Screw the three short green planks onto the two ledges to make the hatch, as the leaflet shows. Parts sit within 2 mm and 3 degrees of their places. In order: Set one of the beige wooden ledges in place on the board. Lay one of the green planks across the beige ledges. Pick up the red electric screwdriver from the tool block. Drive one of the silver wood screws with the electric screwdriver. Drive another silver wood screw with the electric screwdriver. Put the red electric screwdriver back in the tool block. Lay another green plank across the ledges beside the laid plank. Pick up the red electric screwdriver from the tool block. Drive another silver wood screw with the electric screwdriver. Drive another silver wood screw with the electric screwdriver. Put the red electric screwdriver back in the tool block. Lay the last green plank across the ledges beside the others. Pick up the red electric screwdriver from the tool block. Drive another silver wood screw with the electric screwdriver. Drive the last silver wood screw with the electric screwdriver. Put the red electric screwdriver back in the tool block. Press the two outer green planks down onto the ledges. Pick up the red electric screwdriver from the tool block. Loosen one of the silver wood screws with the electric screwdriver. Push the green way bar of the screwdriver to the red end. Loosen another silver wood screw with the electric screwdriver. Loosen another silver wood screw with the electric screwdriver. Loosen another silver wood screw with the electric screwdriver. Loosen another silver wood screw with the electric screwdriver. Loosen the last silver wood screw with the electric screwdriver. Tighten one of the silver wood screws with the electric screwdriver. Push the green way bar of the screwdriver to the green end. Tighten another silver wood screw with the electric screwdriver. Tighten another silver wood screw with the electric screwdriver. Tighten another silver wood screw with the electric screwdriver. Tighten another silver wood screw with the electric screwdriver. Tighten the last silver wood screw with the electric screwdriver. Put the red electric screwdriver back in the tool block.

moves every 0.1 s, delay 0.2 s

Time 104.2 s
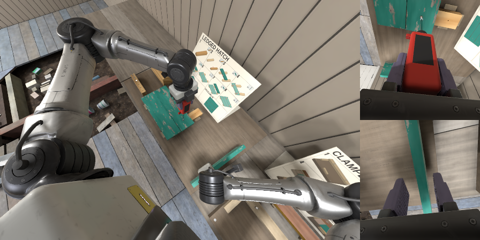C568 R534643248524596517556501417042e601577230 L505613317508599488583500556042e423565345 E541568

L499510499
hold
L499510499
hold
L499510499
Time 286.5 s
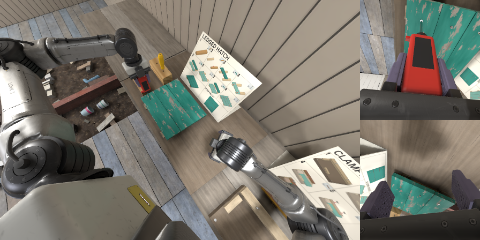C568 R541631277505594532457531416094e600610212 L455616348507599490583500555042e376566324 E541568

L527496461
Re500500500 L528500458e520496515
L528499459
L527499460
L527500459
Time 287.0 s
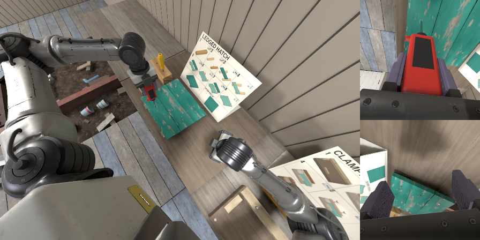C568 R541631277505594532457531416094e600610212 L468612328507599490583500555042e385564331 E541568

L526500460
L524499464
L519499473
L513499481e525496508
L507499490
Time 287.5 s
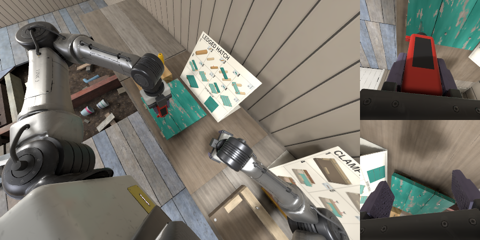C568 R541631277505594533457532416094e600610212 L482611307507599490583500555042e404564340 E541568

L502499497
hold
hold
L500510500
L500519499
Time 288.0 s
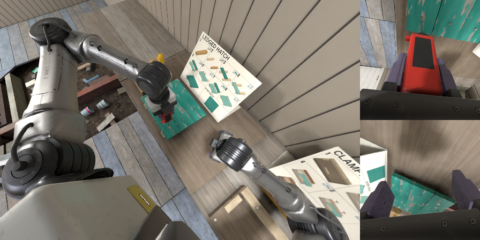C568 R541631277505594533457532416094e600610212 L485612304507599490583500555042e407563342 E541568

L500517499
L500509500
L500505501
L500507500
L500507499
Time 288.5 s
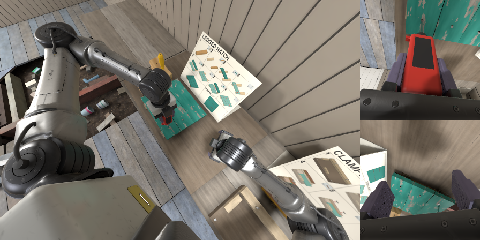C568 R541631277505594533457532416094e600610212 L485618303507599489583500555042e407567342 E541568

L500509499
L499510499
L499512498501501500500
L499513498
L500514498
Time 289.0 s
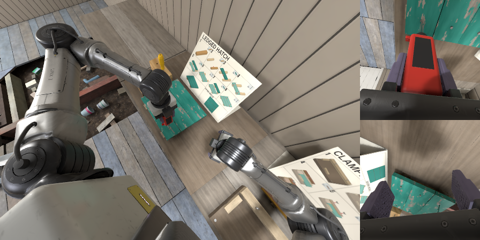C568 R541632277505594533457532416094e600610212 L485618303507599489583500556042e407567341 E541568

hold
L499515498
L499515498
hold
L500515498
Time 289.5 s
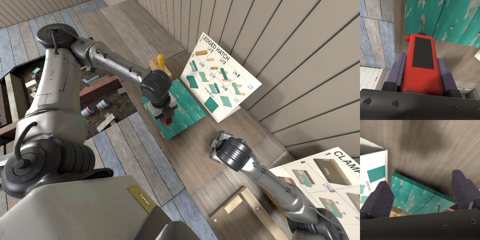C568 R541632277505594533457532416094e600610212 L485619303507599489583500556042e407567341 E541568

L500516498
hold
hold
L499516498
hold
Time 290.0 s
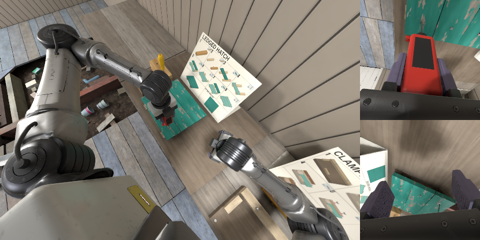C568 R541632277505594533457532416094e600610212 L485619303507599489582501558042e408567341 E541568

hold
hold
hold
hold
hold
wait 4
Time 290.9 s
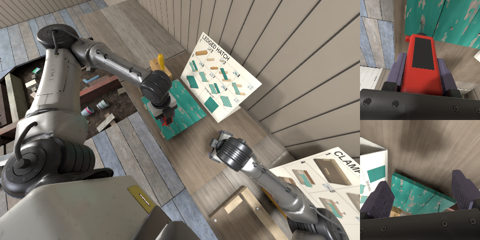C568 R541632277505594533457532416094e600610212 L485619303507599489582500557042e408568341 E541568

L500501498
L499487501
L497479517
L494479536
L491488547
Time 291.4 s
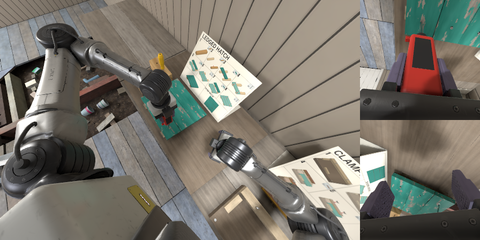C568 R541631277505594532457531416094e600610213 L485616304507599490583500555042e405565341 E541568

L491496550
Re500500500 L490500551e483497492
L490500553
L490499554
L490499553
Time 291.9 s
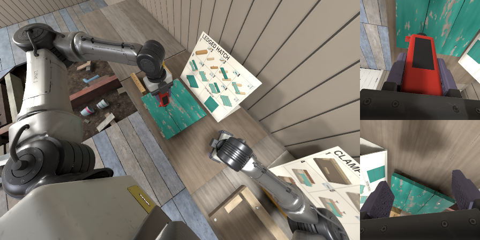C568 R541631277505594533457532416094e600610212 L480612330507599490583500555042e394564336 E541568

L491499550
L492499547
L493499538
L496499526
L499499513
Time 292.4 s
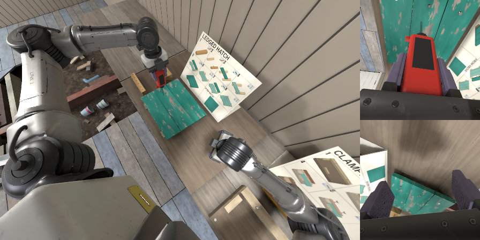C568 R541631277505594533457532416094e600610212 L475612355507599490583500556042e393565336 E541568

L500499504
hold
hold
L500509500
L500518500
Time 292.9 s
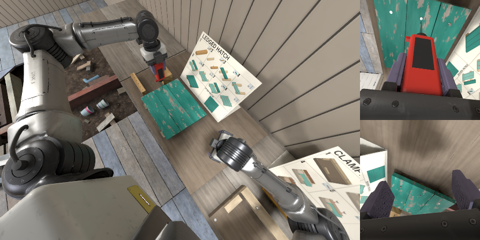C568 R541631277505594533457532416094e600610212 L473612362507599490583500556042e394565336 E541568

L500516500
L500509500
L501505501
L500506500
L500507500
